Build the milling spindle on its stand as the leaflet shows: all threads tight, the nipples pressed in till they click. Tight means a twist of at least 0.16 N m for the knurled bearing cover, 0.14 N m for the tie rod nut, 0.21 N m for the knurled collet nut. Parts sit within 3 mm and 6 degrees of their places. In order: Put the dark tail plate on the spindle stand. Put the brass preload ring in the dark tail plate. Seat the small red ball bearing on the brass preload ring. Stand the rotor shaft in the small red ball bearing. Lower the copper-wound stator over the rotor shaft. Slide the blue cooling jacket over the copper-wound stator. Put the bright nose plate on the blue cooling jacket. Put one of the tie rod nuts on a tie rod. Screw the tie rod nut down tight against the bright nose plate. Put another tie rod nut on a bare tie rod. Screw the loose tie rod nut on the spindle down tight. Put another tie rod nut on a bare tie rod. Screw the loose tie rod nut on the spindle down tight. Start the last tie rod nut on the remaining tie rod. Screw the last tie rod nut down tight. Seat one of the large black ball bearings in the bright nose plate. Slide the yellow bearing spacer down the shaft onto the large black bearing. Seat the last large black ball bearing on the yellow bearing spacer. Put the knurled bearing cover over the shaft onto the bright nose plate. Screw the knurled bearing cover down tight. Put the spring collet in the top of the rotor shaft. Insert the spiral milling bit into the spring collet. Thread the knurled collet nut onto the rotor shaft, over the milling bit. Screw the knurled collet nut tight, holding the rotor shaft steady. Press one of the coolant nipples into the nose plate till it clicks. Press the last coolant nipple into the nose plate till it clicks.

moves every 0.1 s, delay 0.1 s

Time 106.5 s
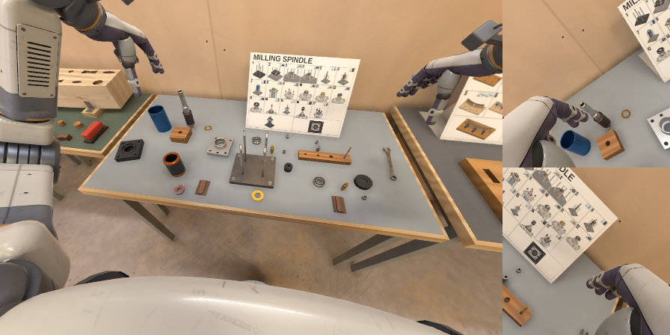C552 R606564350500600500495500600096t515488623i521606624m504606625r487607622l472604602e636566267 L440553359502600500493500400096t515508624i523398626m506396626r490460566l478461559e393567305

L476516501500484495500r500500501e473495473
L475520501500483495500m500499500l500500501e474497471
L475522501501482495500i500499500
L477522501502482495500
L478523500502482495500
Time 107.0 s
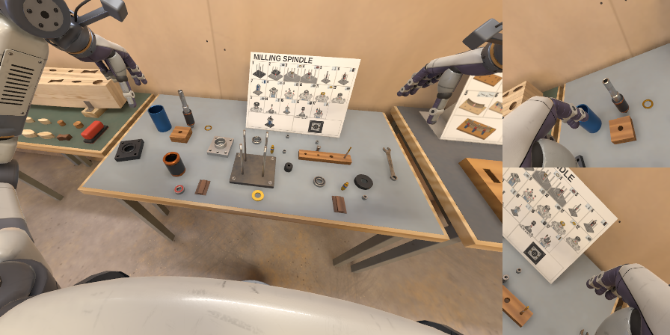C552 R606564350500600500495500600096t515488623i521606624m504606625r487607622l472604602e636566267 L428562360510599503524500403096t515510623i524397625m506397626r490460567l479461560e381565292

L478523500502483495500
L478524500502482495500
L478524501502482495500
L479523501502483496500
L478524501503482496500
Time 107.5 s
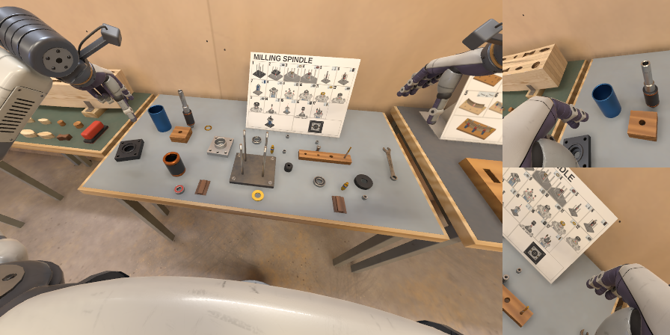C552 R606564350500600500495500600096t515488623i521606624m504606625r487607622l472604602e636566267 L417574360517598511553500415096t515510623i524397625m506397626r490460567l478461560e374567280

L479524500503482496500
L479525500504482496500
L480524500504483497500
L480525500504483497500
L480525501504482497500
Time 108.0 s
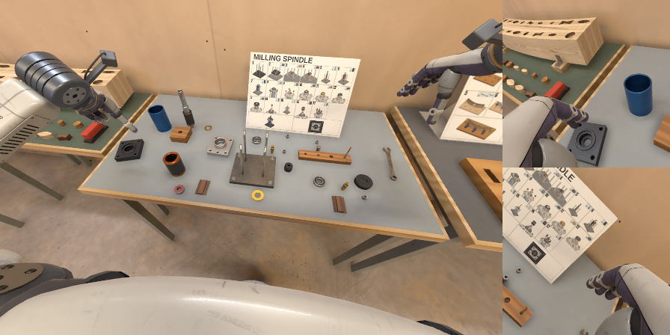C552 R606564350500600500495500600096t515488623i521606624m504606625r487607622l472604602e636566267 L406587361519596523577500436096t515510623i524397625m506397626r490460567l478461560e370565269

L480525501504482497500
L481525501504482497500
L481525501505482498500
L482525501505482499500
L482526501505482499500
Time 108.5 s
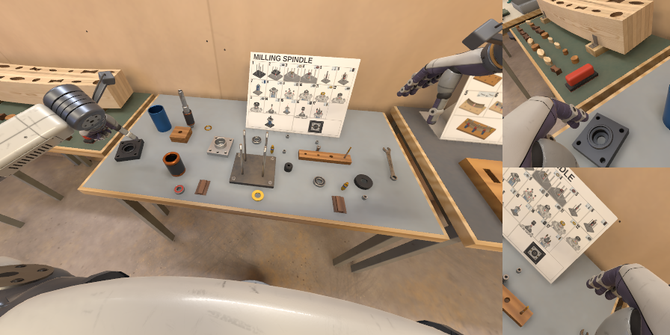C552 R606564350500600500495500600096t515488623i521606624m504606625r487607622l472604602e636566267 L395600362514592536594500465096t515510623i524397625m506397626r490460567l478461560e368565265

L482527502505482499500
L482526503505482499500e504514503
L483526503505482499500
L485526504505483500500
L487527504505484500500
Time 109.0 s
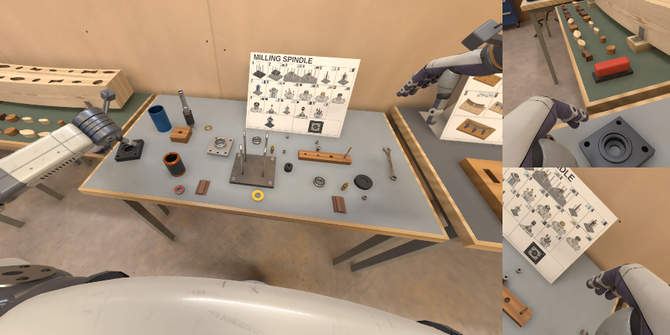C552 R606564350500600500495500600096t515488623i521606624m504606625r487607622l472604602e636566267 L386614363502588547600500496096t515510623i524397625m506397626r490460567l478461560e370573267

L488524505505484501500
L491518505503488501500
L495512504502492500500
L498506502501496500500
hold
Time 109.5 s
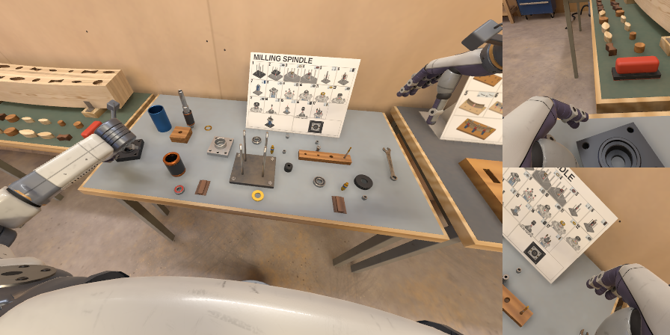C552 R606564350500600500495500600096t515488623i521606624m504606625r487607622l472604602e636566267 L381623366491585552598500518096t515510623i524397625m506397626r490460567l478461560e375583270

hold
L500504502
L499508505
L498513509500499500500
L498516511
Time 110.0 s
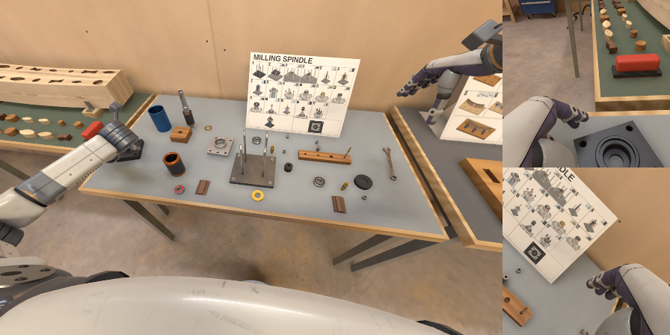C552 R606564350500600500495500600096t515488623i521606624m504606625r487607622l472604602e636566267 L380626367490585552598500518096t515510623i524397625m506397626r490460567l478461560e376585271

L499516510
L499512507
L499507505
L499505503
hold
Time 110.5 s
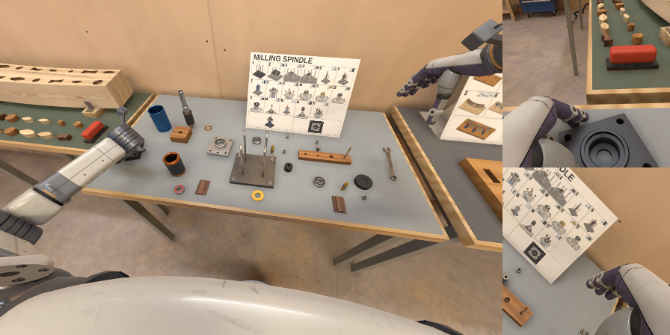C552 R606564350500600500495500600096t515488623i521606624m504606625r487607622l472604602e636566267 L379632372490585552598500519096t515510623i524397625m506397626r490460567l478461560e380590274

hold
Lt500494501i500503500m500505500
Li500503500
Li500502500
Lt500501501i500497499m500505500
Li500493498m500505500
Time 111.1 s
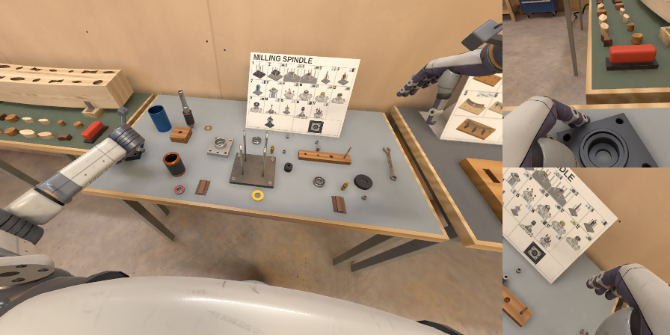C552 R606564350500600500495500600096t515488623i521606624m504606625r487607622l472604602e636566267 L379632372490585552598500519090t515507623i524403627m507401625r490460567l478461560e380590274

Lm500505500
Lm499505500
Lm499505500
Lm499505500
Lt500487502i500506501m499506500r500500498l500500499
Lt500472503i499513503m499513499r500500497l501500497
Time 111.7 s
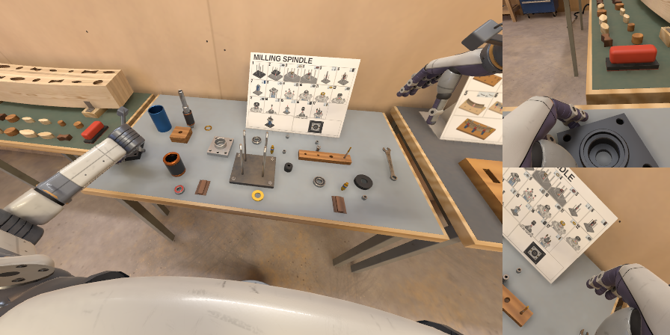C552 R606564350500600500495500600096t515488623i521606624m504606625r487607622l472604602e636566267 L379632372490585552598500519092t515508624i524397625m507405625r490460567l478461560e380590274

Lt501462501i499517503m499519498r500500497
Lm499521498r500500497l501499497
Lt501465500i499513502m500521498r500500497l501500497
Lr500500497l500500498
Lr500500497l500500498
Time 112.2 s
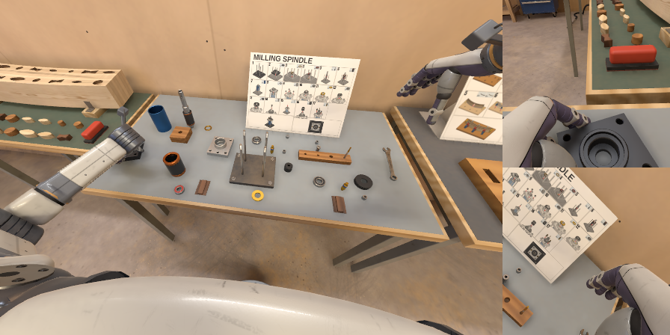C552 R606564350500600500495500600096t515488623i521606624m504606625r487607622l472604602e636566267 L379632372489585552598500519082t515502626i523405627m506407625r490460562l479461555e380590274

hold
Lr500499497l500499498
hold
hold
Lr499499499l500499498
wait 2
L500498500r500499499
L500493500
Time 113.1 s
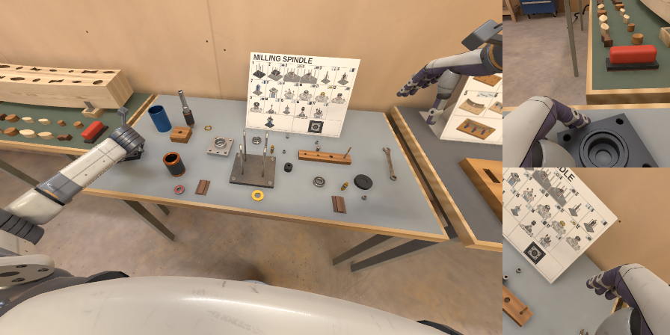C552 R606564350500600500495500600096t515488623i521606624m504606625r487607622l472604602e636566267 L379632372489585552598501519082t515502626i523405627m507407625r490459557l478459551e380590274

L500483501
L500474501
L500473500
L500478499t503466500i499509501m500522497r500499499e495490501
L500488499i499499499m501527496e497493501
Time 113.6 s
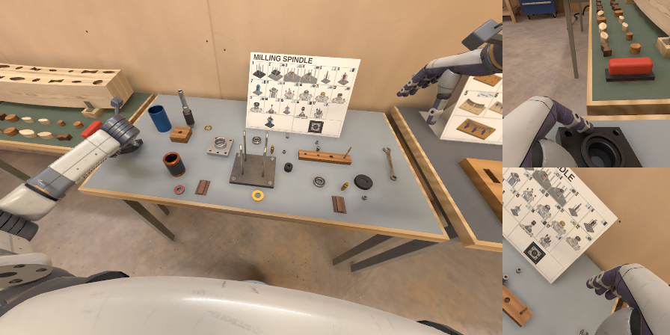C552 R606564350500600500495500600096t515488623i521606624m504606625r487607622l472604602e636566267 L379623372490585552598500519074t514498626i523416629m505403626r490458556l478459551e379587275

L500494500t502469499i500494499m501529496e498496500
hold
hold
L500502499
L500506499
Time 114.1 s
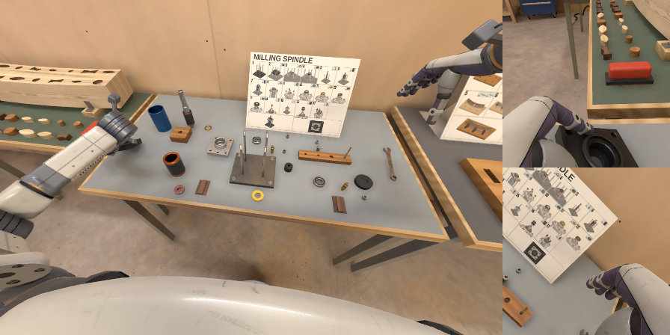C552 R606564350500600500495500600096t515488623i521606624m504606625r487607622l472604602e636566267 L379621372490585552598500519073t516498626i523417629m505403626r490457556l478459551e378585275

L500511499t499469499
L500512500
L501512500
L501511500
L500510500
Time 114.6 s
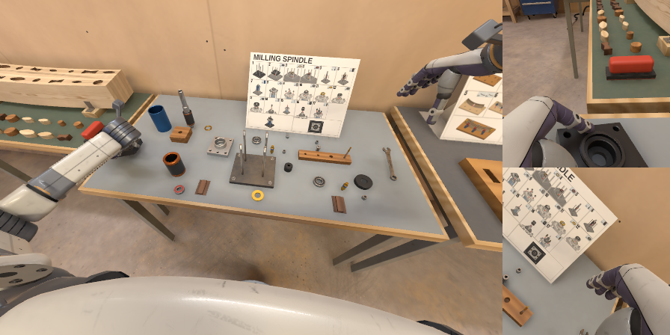C552 R606564350500600500495500600096t515488623i521606624m504606625r487607622l472604602e636566267 L379626372489585552598500519074t516498626i524415629m505403626r490457556l478459551e379587275

L500510501
L500510501t499470499i498498500
L500509500
L500507500
L499508501
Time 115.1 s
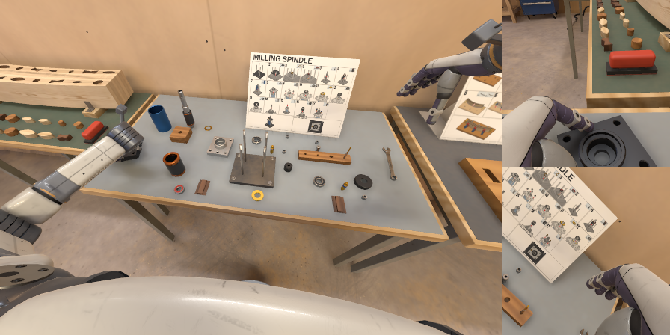C552 R606564350500600500495500600096t515488623i521606624m504606625r487607622l472604602e635566267 L379630372489584553598501519075t515497626i525413629m505403626r490457556l478459551e379589275

Li497501500
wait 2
L499507501t500485501i498501500m501515499
Lt500499500i500501500m500500501
Lt500502500i500498500m500498500
L499507501t500503500m500496500
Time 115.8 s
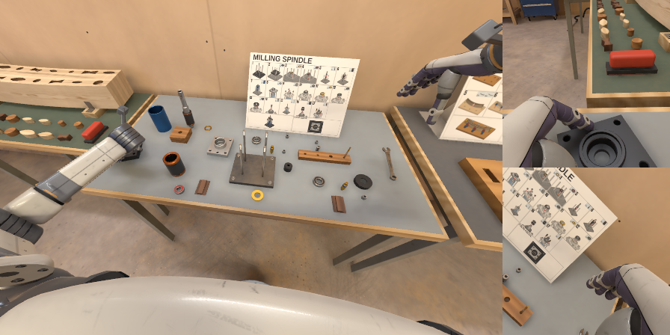C552 R606564350500600500495500600096t515488623i521606624m504606625r487607622l472604602e635566267 L379630372488584553598502519078t515499626i526412629m506402626r490457556l478459551e380590275

Lt500503500m500496500
hold
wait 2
Li498497500
hold
hold
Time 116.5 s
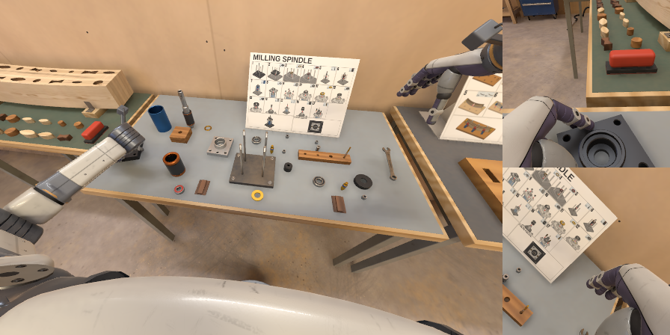C552 R606564350500600500495500600096t515488623i521606624m504606625r487607622l472604602e635566267 L379630372489584553598501519083t515503626i526412629m506397626r490457556l478459551e380590275

Li498496499
hold
hold
Li498495499
Li498494499
hold
Li498493499
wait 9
Li497497499
hold
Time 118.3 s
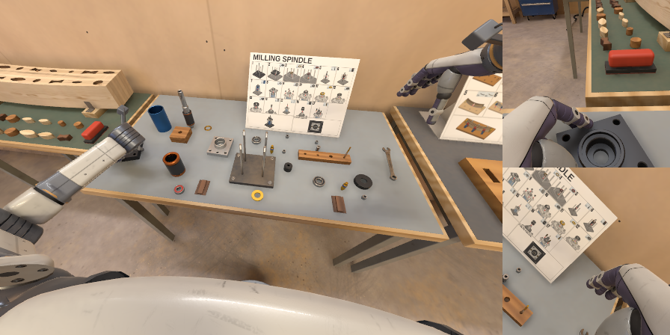C552 R606564350500600500495500600096t515488623i521606624m504606625r487607622l472604602e635566267 L379630372489584553598501519084t515503626i525409628m506397626r490457556l478459551e380590275

hold
hold
Li498498500
Li498499500
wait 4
Li498499500
Li498500500
Li497502500
Li497502500
Li497503500
Li497504501
Li497506501
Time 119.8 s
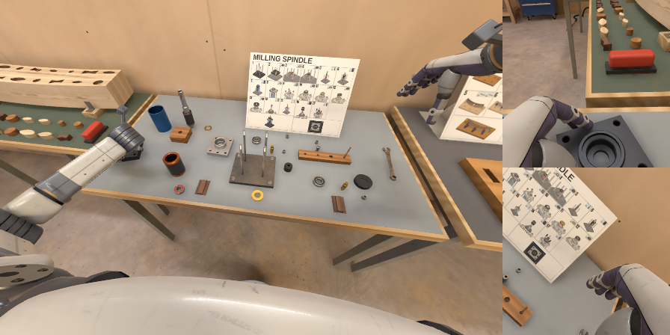C552 R606564350500600500495500600096t515488623i521606624m504606625r487607622l472604602e635566267 L379630372489584553598501519084t515503626i525411628m506397626r490457556l478459551e380589275

hold
Li497506500
hold
hold
Li498506500
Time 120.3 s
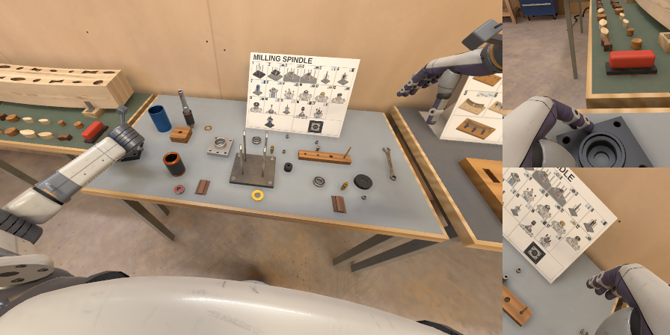C552 R606564350500600500495500600096t515488623i521606624m504606625r487607622l472604602e635566267 L379630372488584553598501519083t515503626i525413629m506397626r490457556l478459551e380589275

hold
Li497508501
Li497510501
Li497509501
Li497509500
hold
Li497508500
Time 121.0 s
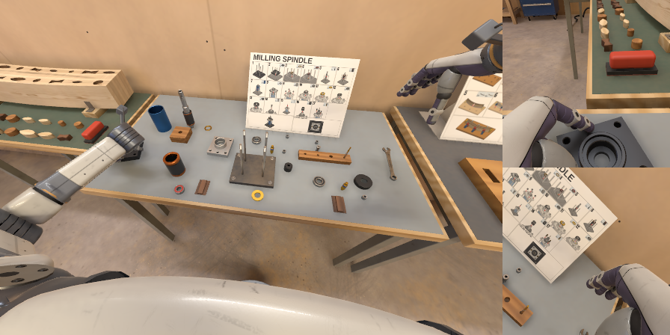C552 R606564350500600500495500600096t515488623i521606624m504606625r487607622l472604602e635566267 L379630372488584553598502519082t515503626i525414629m506397626r490457556l478459551e380589275

L502505499
L502501496
L503494492
L503487489
L503483489i499507500
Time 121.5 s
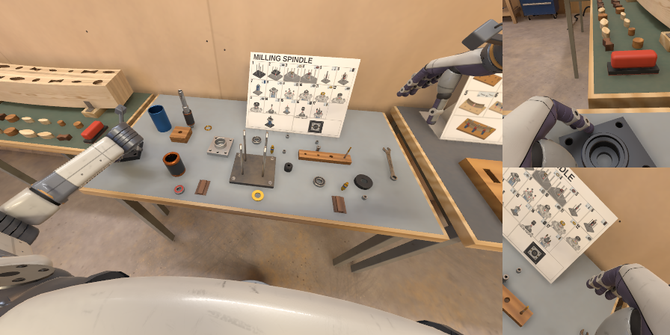C552 R606564350500600500495500600096t515488623i521606624m504606625r487607622l472604602e636566267 L379629370489585552598501519082t515503625i523416629m506397626r490457556l478459551e379588273

L501484491t500504499i502487499m500497500r500501504l500500502
L501490494t500506498i502478497l500501503
Lt500507498i502478496m500497499r500502507l501502506
Lt500505498i500487496l500501504
Lt500504499i500493498r500500503l500500503
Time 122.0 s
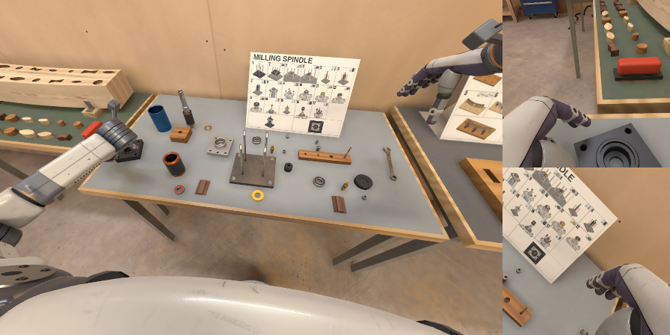C552 R606564350500600500495500600096t515488623i521606624m504606625r487607622l472604602e636566267 L380623366490585552598500519095t515508624i524402627m506395626r490459560l478460554e376585271

Lr500500502l500500502
Li500498500r500500502
hold
Lr500500502l500500501
Lt500497501i500501500m500502500
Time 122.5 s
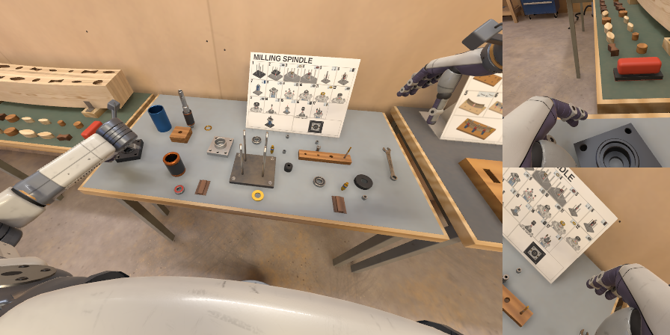C552 R606564350500600500495500600096t515488623i521606624m504606625r487607622l472604602e636566267 L380623366490585552598500519096t515512623i524395625m506394625r490459565l478460558e376585271

L501501499500499500500t500491503i500504501m500506501r500500499l501500500
L502501499500497500500t500497501i500502501m500502501r500501500l501501501
L502501499500497500500t500501500i500497499m500501500
Lt500503499r500500501l500500501
hold
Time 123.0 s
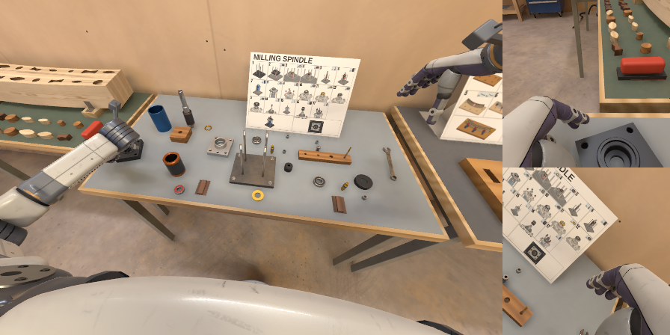C552 R606564350500600500495500600096t515488623i521606624m504606625r487607622l472604602e636566267 L381623366488585552597500522095t515509624i523400626m506397626r490460566l479461560e377586272

hold
hold
L500504502
L499508505e503502504
L499513508500499500500e505505505
L498516509
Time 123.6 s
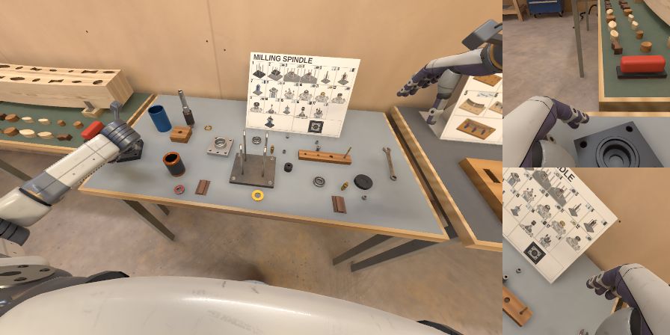C552 R606564350500600500495500600096t515488623i521606624m504606625r487607622l472604602e636566267 L381625367488585551597500522096t515509624i523399626m506397625r490460566l479461560e378587272

L498516509
L498512508
L499508505
L500505503
L500502501
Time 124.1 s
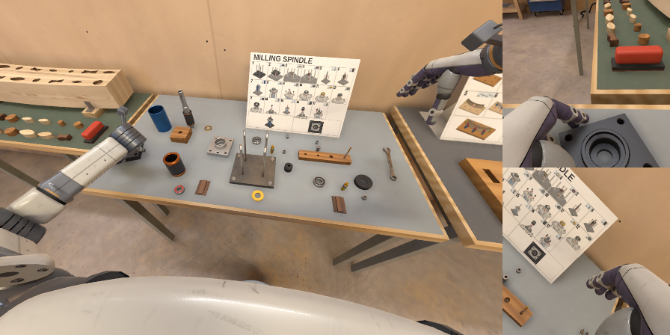C552 R606564350500600500495500600096t515488623i521606624m504606625r487607622l472604602e636566267 L380632371488585551597500523096t515509624i523399626m506397625r490460566l479461560e381590275

hold
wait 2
Lt500493500i500501499m500505500
hold
Lt500493500i500500499m500505500
Li501494498m500506500
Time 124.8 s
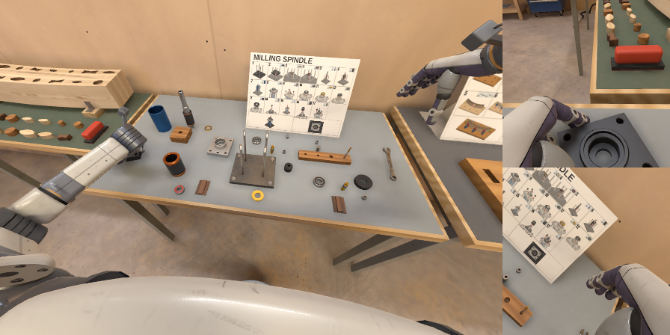C552 R606564350500600500495500600096t515488623i521606624m504606625r487607622l472604602e636566267 L380632371488585551597500523087t515504624i523403627m506400625r490460566l479461560e381591275

Lt500499500
Lm500506500
Lt500499501m500506501
Lt500484501i500501500m499507500r500500499l500500499
Lt501469500i499509502m499513500r500500497l500500497
Lt502458496i499514503m499518499l501500497
Lm499520498r500500497
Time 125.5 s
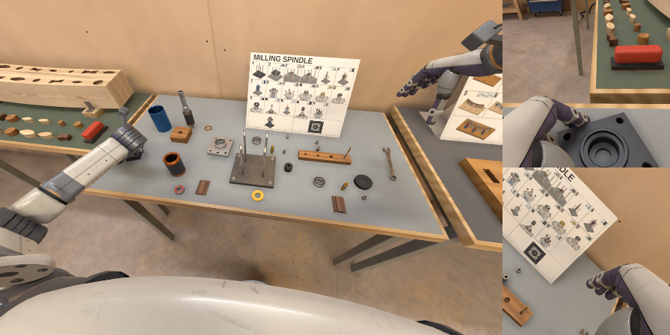C552 R606564350500600500495500600096t515488623i521606624m504606625r487607622l472604602e636566267 L380632371488585551597500523082t515500624i524403627m507405625r490460565l479461559e381591275

Lr500500497l501499498
Li499514502l500500498
Lt502462496r500500497l500500498
Lr500500497l500500498
hold
Lr500499497l500499498
hold
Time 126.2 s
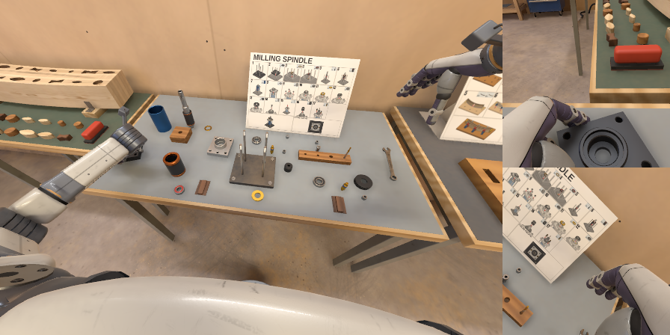C552 R606564350500600500495500600096t515488623i521606624m504606625r487607622l472604602e636566267 L380632371488585551597500523080t515499625i523403627m506404625r491460558l479460553e381591275

hold
Lr499499499l500499499
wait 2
Lr500499499
L499498500
L499493500
L499483501
L500474501
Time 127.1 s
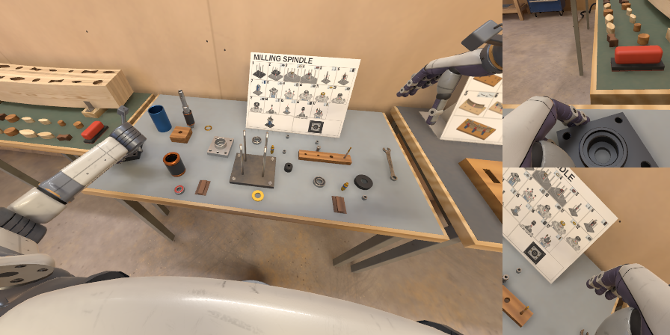C552 R606564350500600500495500600096t515488623i521606624m504606625r487607622l472604602e636566267 L380631371488585551597500523080t515498625i523403627m506404625r490458556l478458551e381590275

L501473500
L501478499
L500487499
hold
hold
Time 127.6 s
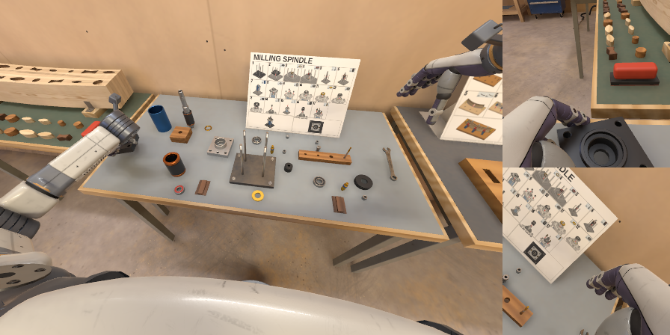C552 R606564350500600500495500600096t515488623i521606624m504606625r487607622l472604602e636566267 L380621371488585551597500523080t515498625i523403627m505404625r490458556l478458551e380587276

hold
L505494499501503500500
L511488498501507500500
L520482496501512501500t501463496m501521498e491488493
L528479494502515501500e489485492
L534478493502518500500
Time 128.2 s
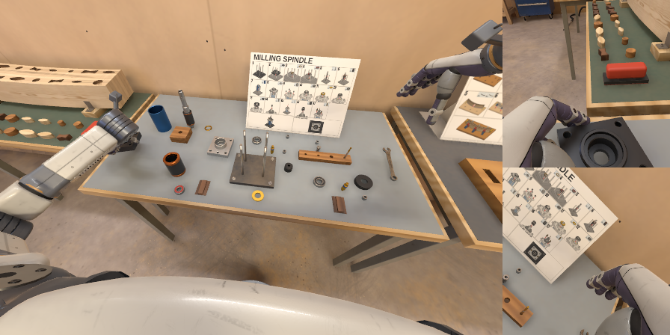C552 R606564350500600500495500600096t515488623i521606624m504606625r487607622l472604602e636566267 L384617370493585553599500514080t514498625i523403627m505404625r490458556l478458551e378585274

L538479492502519500500
L539480492502520500500
L541482492502520500500
L541483493502520499500
L542484493501520499500t504463496m501522498
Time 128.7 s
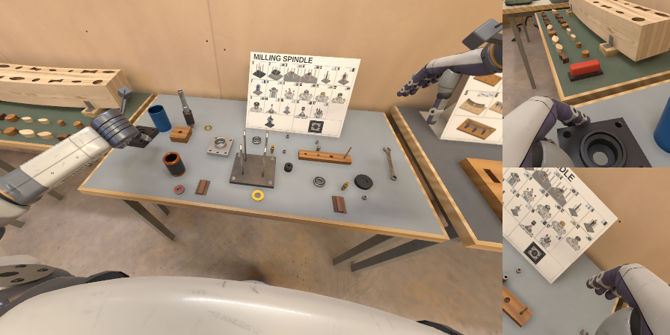C552 R606564350500600500495500600096t515488623i521606624m504606625r487607622l472604602e636566267 L404607367510583555598501480080t513498625i524403627m506404625r490458556l478458551e374579270

L540484493502519499500e499493501
L541484493502520499500e500495502
L542484493502520499500e501498503
L542486493502520499500e502502504
L542486494502520499500e503502507
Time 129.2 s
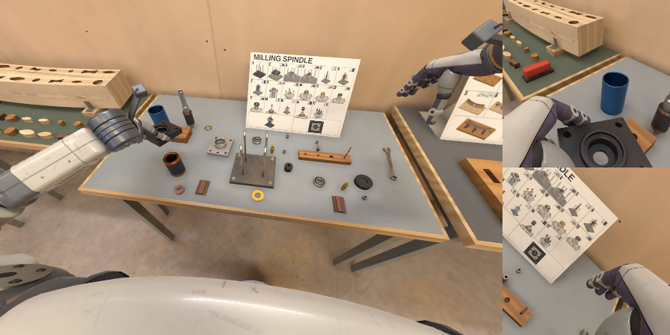C552 R606564350500600500495500600096t515488623i521606624m504606625r487607622l472604602e636566267 L427600363531581550585501447080t513498625i524403627m506404625r490458556l478458551e373578271

L542486493501520499500e505504509
L543486493501520498500e507506511
L542487494502520498500t505463496i498514502e509507512
L543488494502520498500e510508514
L543487494501520498500e512508517
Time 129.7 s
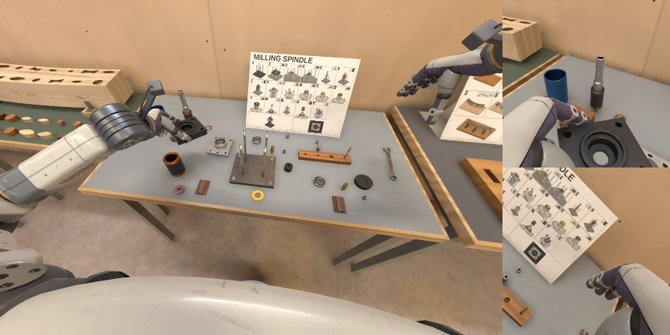C552 R606564350500600500495500600096t515488623i521606624m504606625r487607622l472604602e636566267 L450593360548580537560501420080t514498625i524403627m506404625r490458556l478458551e377580276

L543488494501519498500e513508518
L543489494501520498500
L543490494501520498500
L544490494501520498500
L545491494501519498500
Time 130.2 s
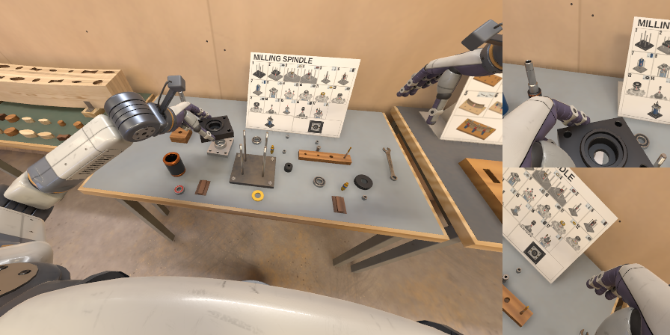C552 R606564350500600500495500600096t515488623i521606624m504606625r487607622l472604602e636566267 L473587356560578519528501404080t515498625i523403627m506404625r490458556l478458551e384585286

L544493494501519498500
L541497494500519498500
L537500495500517498500
L528503496500513498500
L519504497500509499500
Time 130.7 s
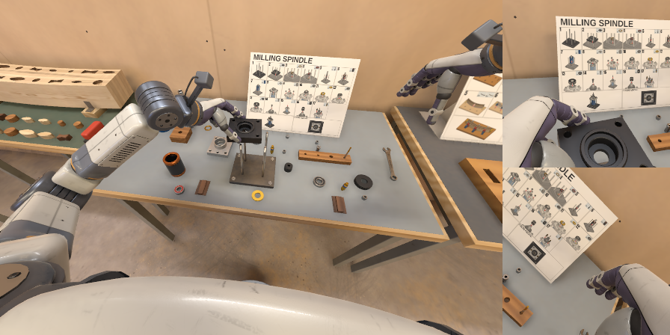C552 R606564350500600500495500600096t515488623i521606624m504606625r487607622l472604602e636566267 L496585352565576497494501400080t515498625i523403627m506404625r490458556l478458551e396589298

L508502499
L502499500501501499500
hold
hold
L499502500
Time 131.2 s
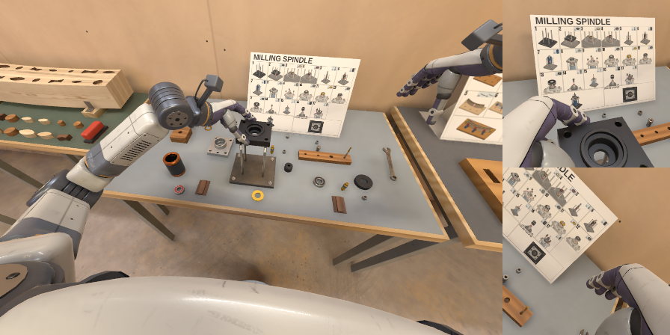C552 R606564350500600500495500600096t515488623i521606624m504606625r487607622l472604602e636566267 L501587352565575493486502401080t515498625i523403627m506404625r490458556l478458551e399591299

L499505501499500499500t502463496
L499508501
L499509501500499499500
L500511500
L500513499500500499500
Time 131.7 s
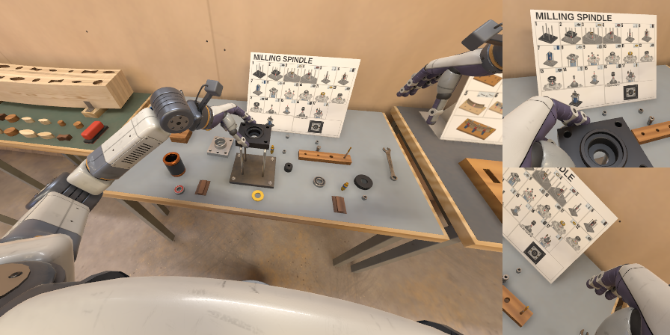C552 R606564350500600500495500600096t515488623i521606624m504606625r487607622l472604602e636566267 L501590352566575492487502401080t514498625i523403627m506404625r490458556l478458551e399592298

L500517499
L500522500500500499500
L500527500500500499500
L499531499e496509487
L499533499e496509487
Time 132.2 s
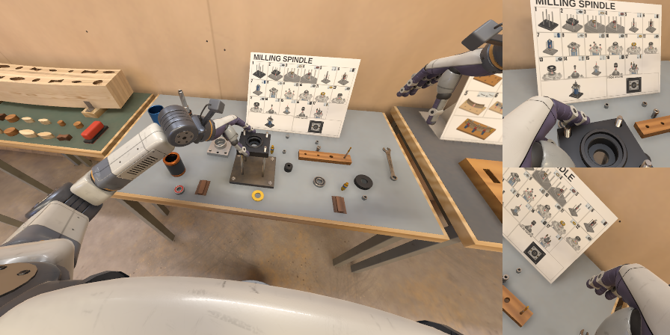C552 R606564350500600500495500600096t515488623i521606624m504606625r487607622l472604602e636566267 L501600352567574492487502401080t514498625i523403627m506404625r490458556l478458551e398597293

L499542498e498512486
L498554499t502461495i495513502m500520498e500516484
L497565498e501519481
L500561495495498499500
L502531496i500511502m500519498
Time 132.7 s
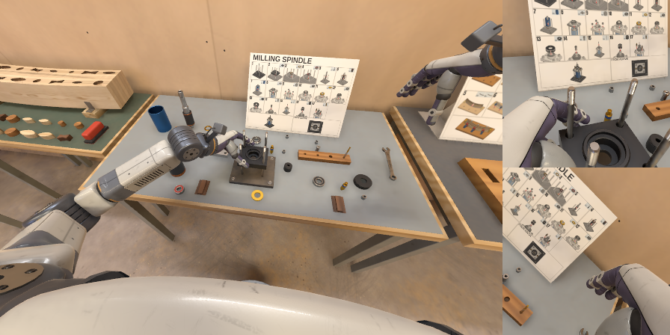C552 R606564350500600500495500600096t515488623i521606624m504606625r487607622l472604602e636566266 L500618353566575491485502401080t519500624i523403627m506406625r490458556l478458551e397601287

L502519496
L502515496
L502510496
hold
hold
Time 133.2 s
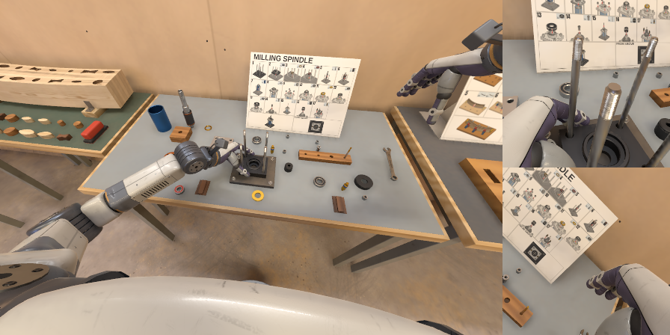C552 R606564350500600500495500600096t515488623i521606624m504606625r487607622l472604602e636566267 L501627353568573492487501401081t518499625i523403627m506405625r490458556l478458551e398605284

hold
L502504496t498470499i501508502m500515499
Lt499490501i500503501m500505500
Lt500501500i500501500m500499500
L503504496t500503500i500501500m500497500
